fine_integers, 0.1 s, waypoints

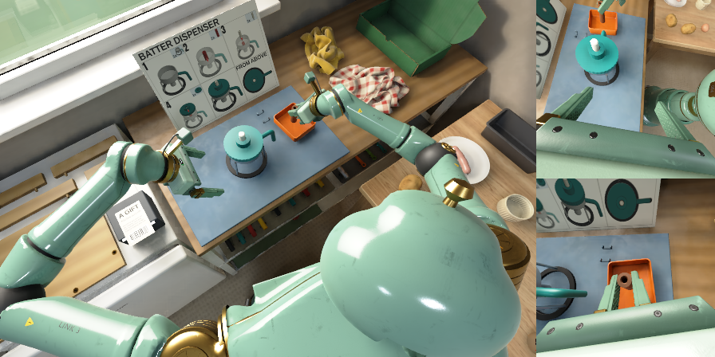R 638 -137 92, 56 33 -76, 51 -86 0, 21. L 436 174 225, 11 -56 -82, -98 -19 0, 108. Base. Camera 106 109 877, 38 -10 -92, -30 -95 -2
63811,-13666,9158,-26902,-7317,-9878,2097,43551,17420,22474,20618,-17051,6486,10827,0,0,0

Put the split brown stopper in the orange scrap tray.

63744,-13563,7587,-26850,-7416,-9976,9,43543,17406,22480,20596,-17104,6466,10827,-3,10,6
